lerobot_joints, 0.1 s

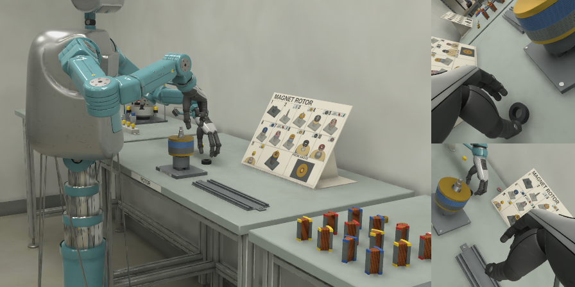R joints 48 66 -38 125 81 -69 0, 411 -230 213, 0 0 -100, 64 77 0, 29, tips 15 16 124, 15 77 126, 7 43 74. L joints 43 40 -58 106 52 -57 1, 452 114 46, 0 0 -100, -61 79 0, 52, tips 15 -14 124, 21 -81 125, 4 -82 126. Torso joints 370. Base. Camera 430 -2204 551, 2 98 -20, 100 -2 1
{"right_j1.pos": 48.2, "right_j2.pos": 65.8, "right_j3.pos": -38.0, "right_j4.pos": 125.5, "right_j5.pos": 80.5, "right_j6.pos": -69.4, "right_j7.pos": -0.4, "right_grip.pos": 31, "right_thumb_x.pos": 15.3, "right_thumb_y.pos": 16.1, "right_thumb_z.pos": 124.5, "right_index_x.pos": 15.1, "right_index_y.pos": 77.5, "right_index_z.pos": 125.6, "right_middle_x.pos": 6.6, "right_middle_y.pos": 43.3, "right_middle_z.pos": 73.8, "left_j1.pos": 43.3, "left_j2.pos": 40.2, "left_j3.pos": -57.8, "left_j4.pos": 106.0, "left_j5.pos": 52.4, "left_j6.pos": -57.1, "left_j7.pos": 1.2, "left_grip.pos": 54, "left_thumb_x.pos": 15.3, "left_thumb_y.pos": -14.3, "left_thumb_z.pos": 124.3, "left_index_x.pos": 20.9, "left_index_y.pos": -80.8, "left_index_z.pos": 125.5, "left_middle_x.pos": 4.0, "left_middle_y.pos": -81.9, "left_middle_z.pos": 125.7, "t1.pos": 370.0, "forward.pos": 0.0, "left.pos": 0.0, "turn_left.pos": 0.0}

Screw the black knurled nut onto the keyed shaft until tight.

{"right_j1.pos": 48.2, "right_j2.pos": 65.7, "right_j3.pos": -38.0, "right_j4.pos": 125.5, "right_j5.pos": 80.5, "right_j6.pos": -69.4, "right_j7.pos": -0.4, "right_grip.pos": 31, "right_thumb_x.pos": 14.7, "right_thumb_y.pos": 15.9, "right_thumb_z.pos": 124.5, "right_index_x.pos": 15.1, "right_index_y.pos": 77.3, "right_index_z.pos": 125.6, "right_middle_x.pos": 5.8, "right_middle_y.pos": 44.2, "right_middle_z.pos": 73.2, "left_j1.pos": 43.2, "left_j2.pos": 40.1, "left_j3.pos": -57.8, "left_j4.pos": 106.0, "left_j5.pos": 52.1, "left_j6.pos": -57.1, "left_j7.pos": 1.6, "left_grip.pos": 58, "left_thumb_x.pos": 15.4, "left_thumb_y.pos": -11.7, "left_thumb_z.pos": 124.4, "left_index_x.pos": 20.9, "left_index_y.pos": -82.6, "left_index_z.pos": 125.4, "left_middle_x.pos": 4.1, "left_middle_y.pos": -83.0, "left_middle_z.pos": 125.1, "t1.pos": 370.0, "forward.pos": 0.0, "left.pos": -0.2, "turn_left.pos": 0.0}
